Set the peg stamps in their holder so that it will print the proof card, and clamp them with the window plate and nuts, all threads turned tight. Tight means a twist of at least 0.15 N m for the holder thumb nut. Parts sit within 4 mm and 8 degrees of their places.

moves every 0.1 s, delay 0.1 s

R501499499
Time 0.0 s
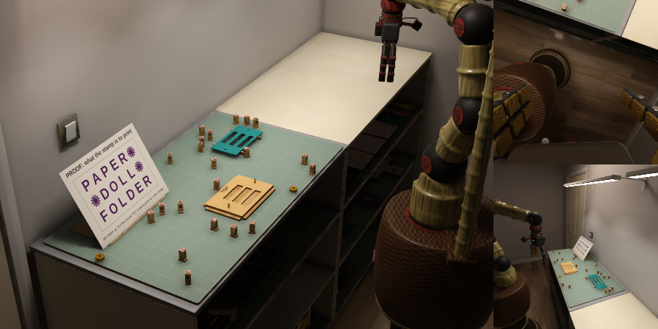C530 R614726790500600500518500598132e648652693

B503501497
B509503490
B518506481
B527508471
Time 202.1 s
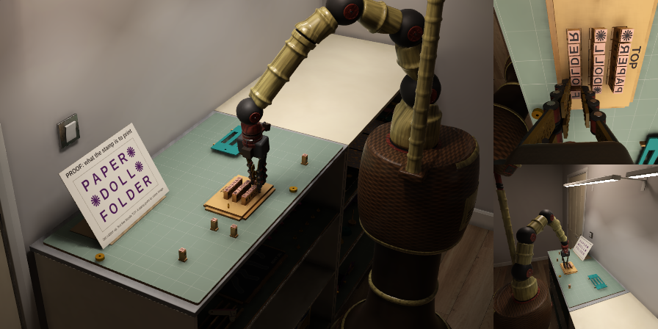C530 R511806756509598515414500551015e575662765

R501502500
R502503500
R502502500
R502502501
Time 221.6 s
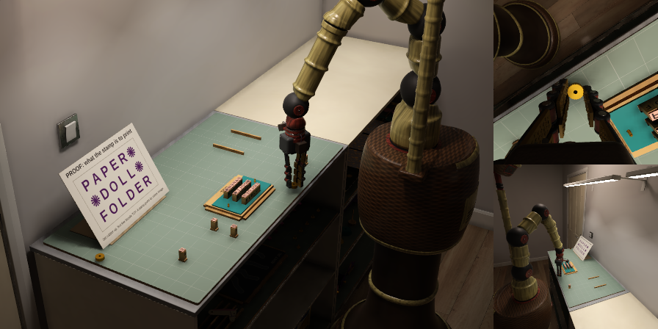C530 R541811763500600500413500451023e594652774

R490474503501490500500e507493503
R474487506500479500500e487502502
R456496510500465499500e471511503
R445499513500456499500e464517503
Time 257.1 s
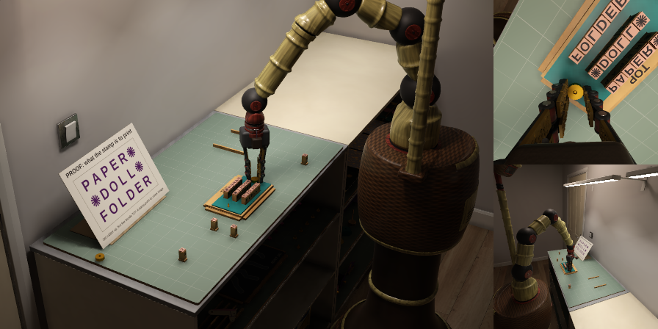C530 R509809771500600500400500493023e576660777

R501498500500562500500
R501498500500562500500
R500498500500562501500
R500498499500563501500
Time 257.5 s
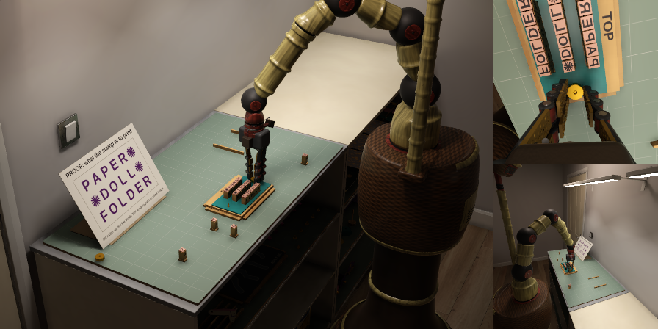C530 R509809771501600500430500571023e576661777

R500498499500563501500
R500498499500562501500
R500498499500562501500
R500498499500562501500
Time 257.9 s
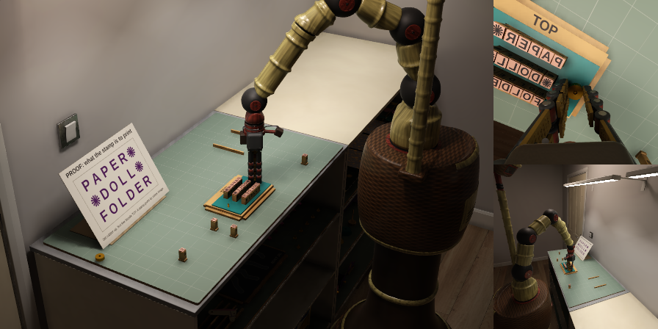C530 R509810771500600500510500600023e576661777

R500498499500562500500
R500498500500562500500
R500498500501562501500
R500498500501563501500
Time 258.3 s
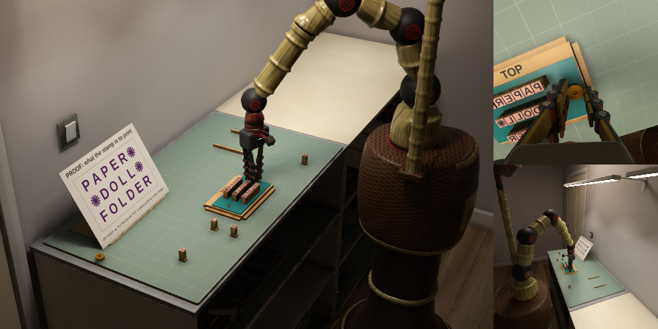C530 R509810771501600500576500565023e576661777

R500498500501563501500
R500498500500562501500
R500498500500562501500
R500498500500556501500
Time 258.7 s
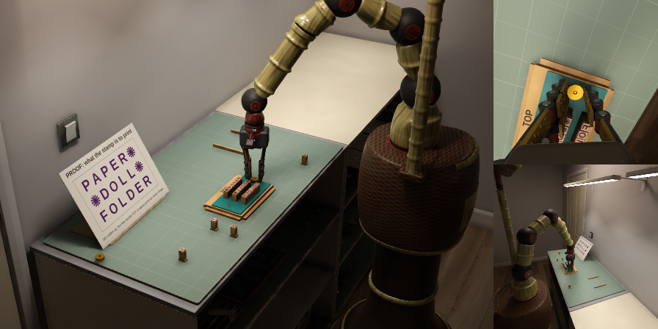C530 R509810770500600500597500474024e576661777

R501498501500545500504
R501498501500529501500
R501498501500514501500
hold
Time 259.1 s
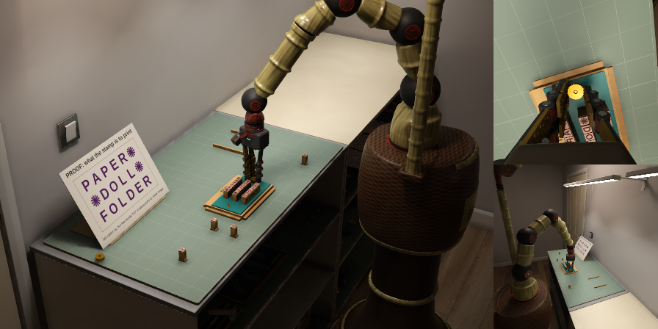C530 R509810770500600499571500429024e576660777

hold
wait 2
R501498501501523500500
R501498501501541500500
R501498500500534500500
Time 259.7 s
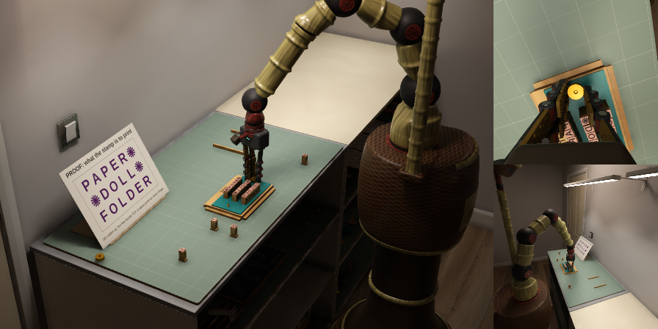C530 R509810771500600500561500421025e576660777

R500498501500514500500
hold
hold
R501498501500500501510
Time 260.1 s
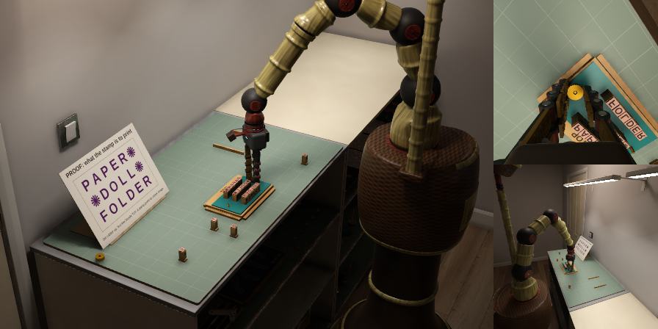C530 R509810770501600500535500406023e576661777

R501498501500500501506
hold
hold
R501498500
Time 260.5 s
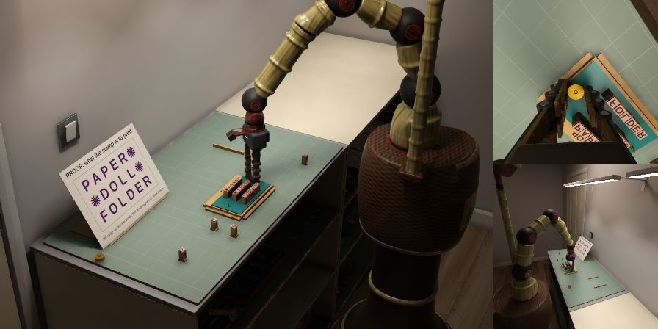C530 R509810771500600500534500406030e576660777

hold
R502497500
R502491500
R502485500
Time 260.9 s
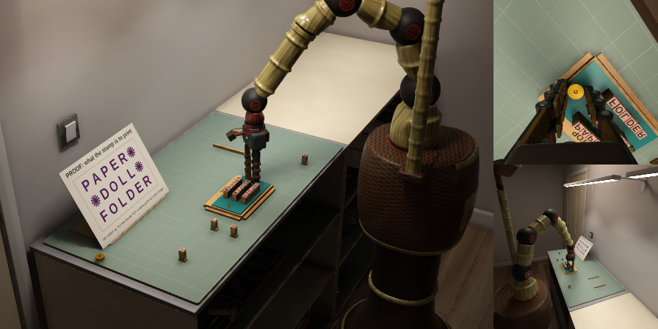C530 R509809771500600500534500406030e576660777

R501480500
R502481501
R501488501
hold
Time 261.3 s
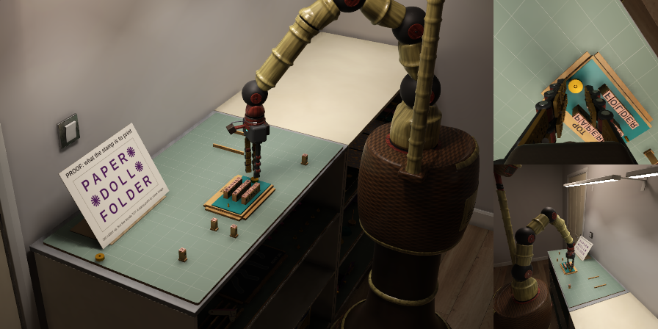C530 R509802771500600500534500406030e579657778

R501499500
R501498500
hold
R500496502e492500500
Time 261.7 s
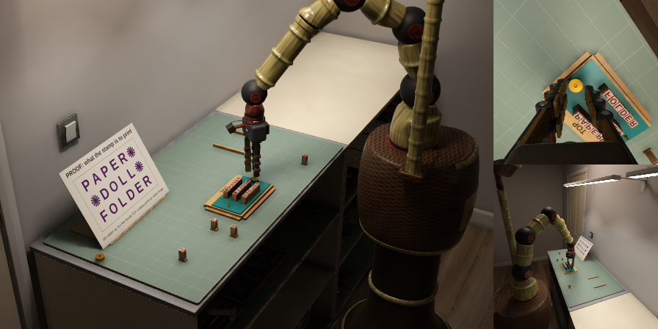C530 R509802771500600500534500406030e580657778

R496495504
R489494507500500500500
R484498511
R482498512
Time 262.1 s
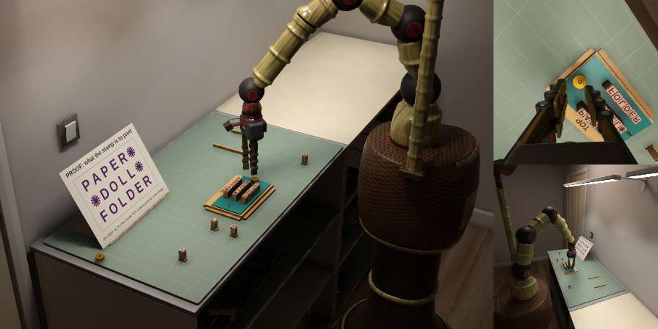C530 R506801772500600500534500406030e578656778

R486498509
R493497505
R498497502
hold
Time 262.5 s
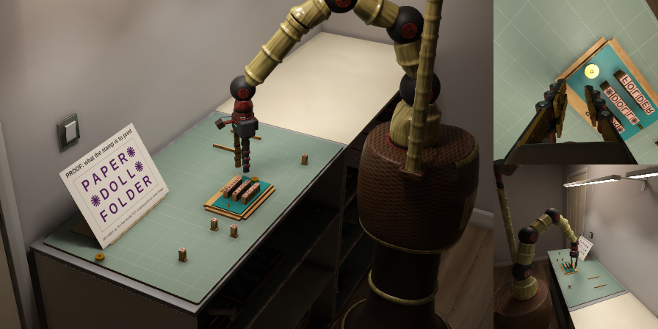C530 R500801776500600500534500406030e575658780

hold
hold
B499505500
B498514500
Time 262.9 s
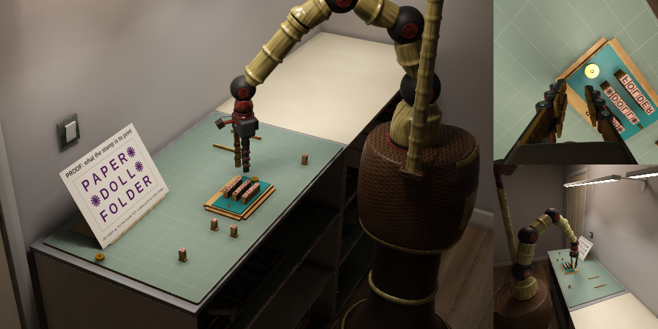C530 R500801776500600500534500406030e574658780

B496525500
B494534500
R501499498 B492541500
B492546500
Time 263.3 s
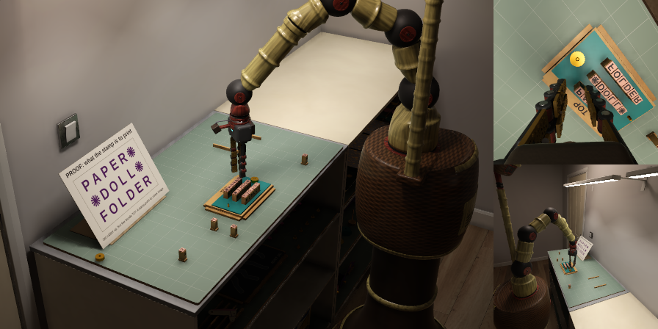C530 R496801765500600500535500406030e571658771

B491549500
B491550500
B492548500
B493543500
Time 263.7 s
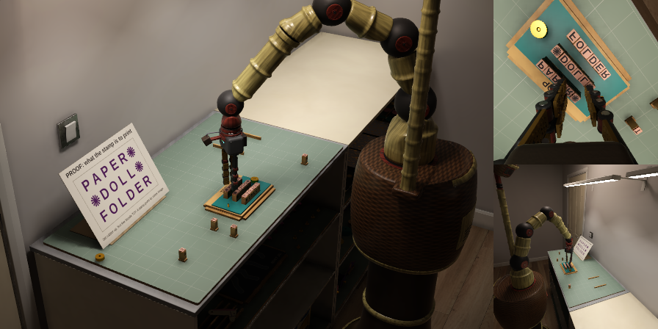C530 R490801749500600500534500406030e565658753

B494535501
B495526501
B497516500
B499509500
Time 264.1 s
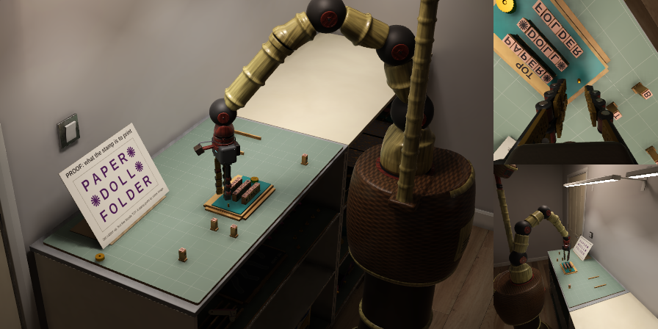C530 R485801734500600500535500406030e560658740

B502511500
B505522500
B507536500
B509548500
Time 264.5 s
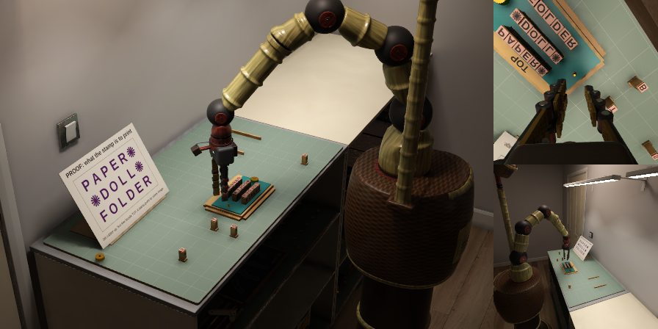C530 R481800730500600499534500406030e556658735

B510555500
B511557501
B511555501
B510550501
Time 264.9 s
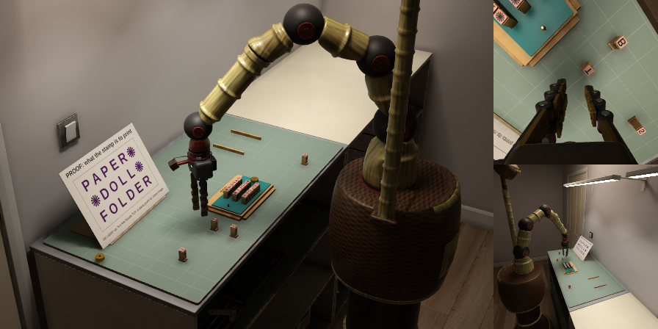C530 R465801711500600500535500406030e542659718

B508540500
B505528500
B502514500
hold
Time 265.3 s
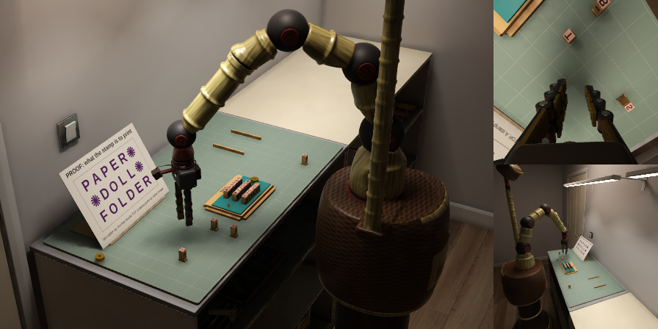C530 R456801700500600500535500406030e532658706

hold
hold
hold
hold
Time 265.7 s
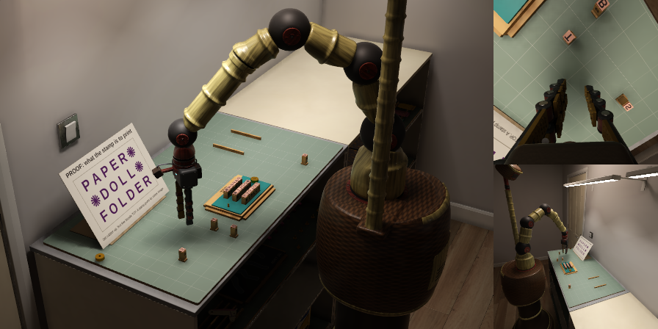C530 R457801701500600500535500406030e531658705

hold
hold
hold
R496498499500495500505
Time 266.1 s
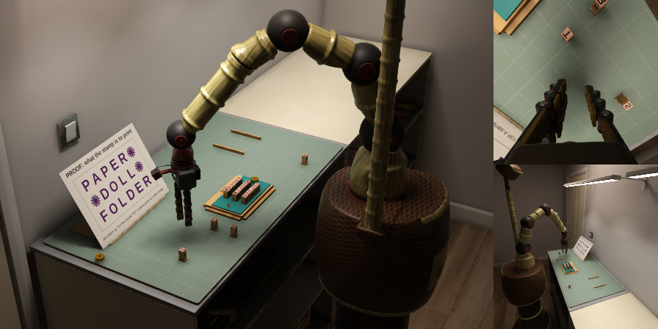C530 R456801700500600500535500406030e531658705

R488498495500488500500
R474498489500476500500
R461499484499464500500
R448499479499453500500
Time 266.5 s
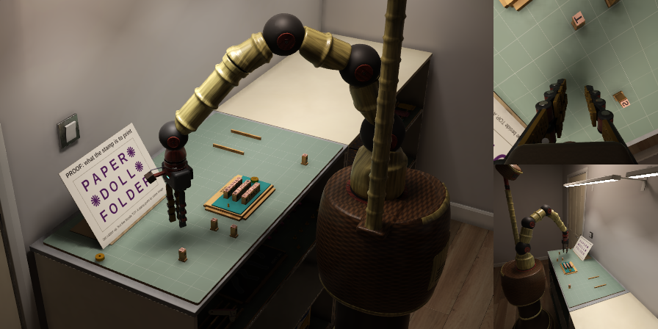C530 R449801697500600500556500417030e527661704

R442499476499446501500
R440498475499443501500
R440498476499443501500
R440498476499443501500
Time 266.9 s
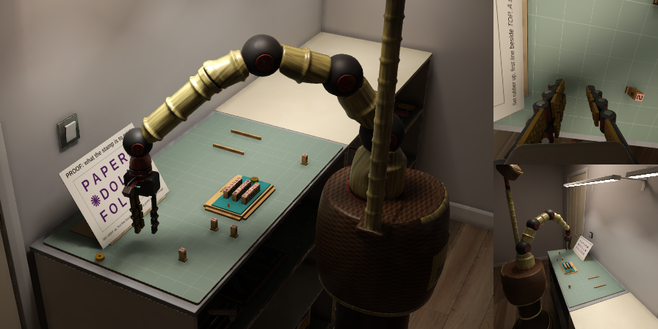C530 R425801688501600500597499477035e514673699

R441498477499444501500
R447499479499449501500
R454499481499456502500
R468500487499468502500
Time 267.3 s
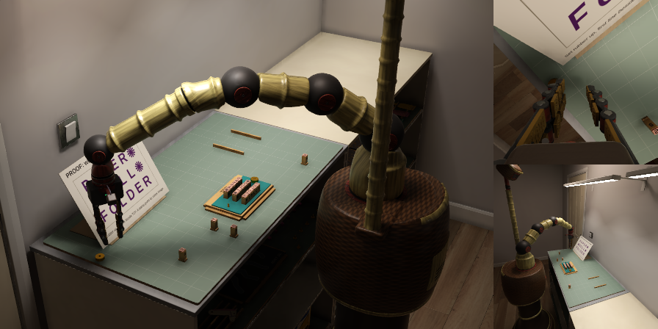C530 R401801678502600500587498550035e500693694

R481500492500480502500
R493500498500491501500
hold
R502498501
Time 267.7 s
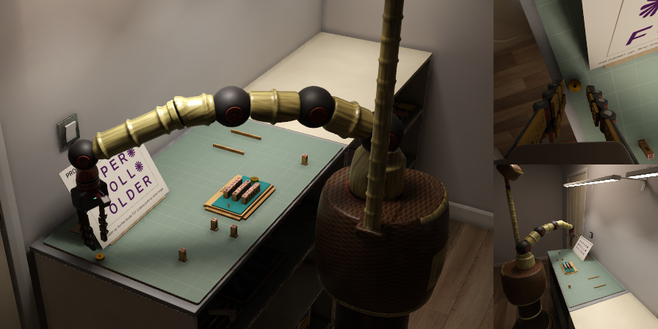C530 R393802675501600500571499570035e494706692

hold
hold
R505501497
R507504495
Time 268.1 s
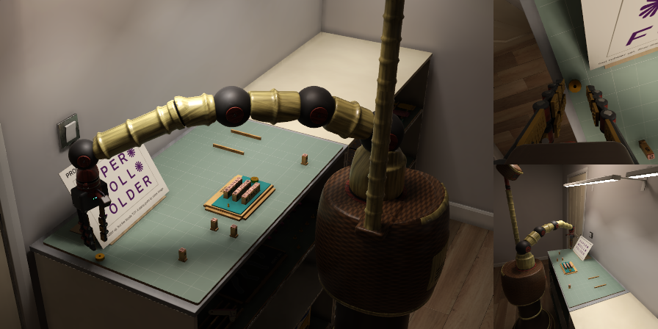C530 R393802675501600500572500570035e494706692

R507510496
R504515498500500501500
R503521500
R502521501
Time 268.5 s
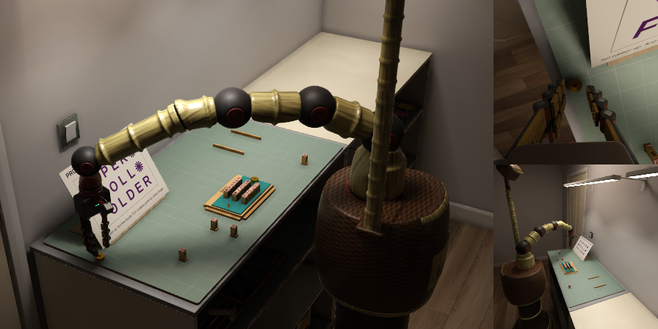C530 R395808673500600500572500570035e494707691

R502514501
R503507500
R502500500
hold
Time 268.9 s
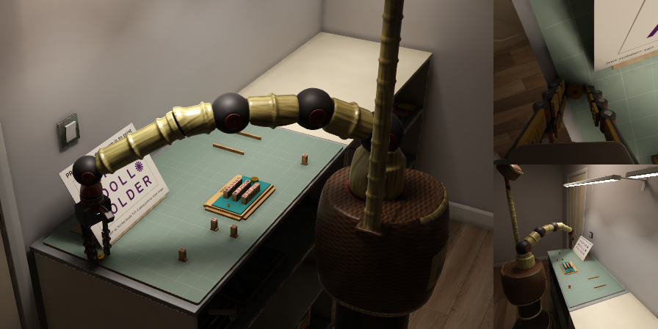C530 R394814673500600500572500570035e493710691

hold
hold
R502498500500500500483
hold
hold
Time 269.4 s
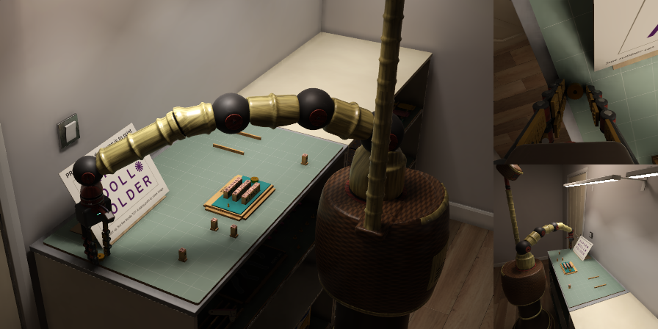C530 R394814674500600500572500570035e493711691

hold
hold
hold
hold
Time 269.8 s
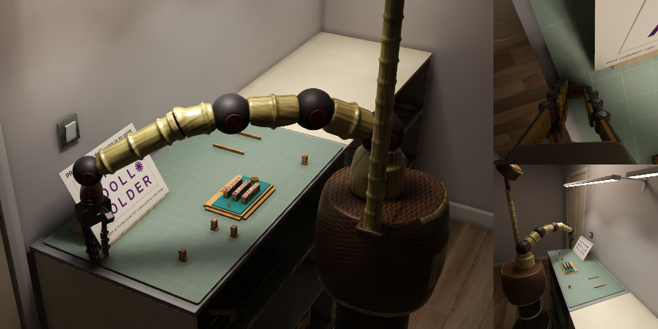C530 R394814673500600500572500570024e493711691

hold
R503497501500500500493
R502491501500500500504
R502483501
R502470501
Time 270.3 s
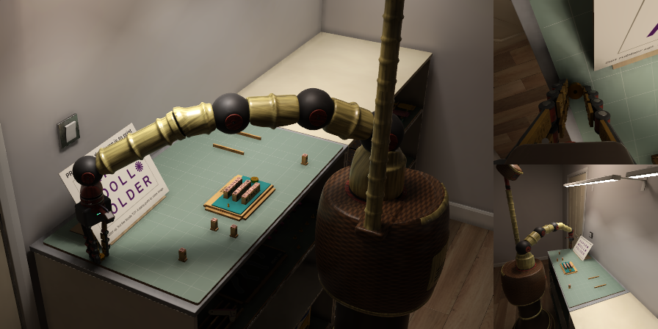C530 R395813673501600500572499570024e493710691

R504463501499499500500
R508467504499494500500
R515479509500487500500
R528491518500474500500
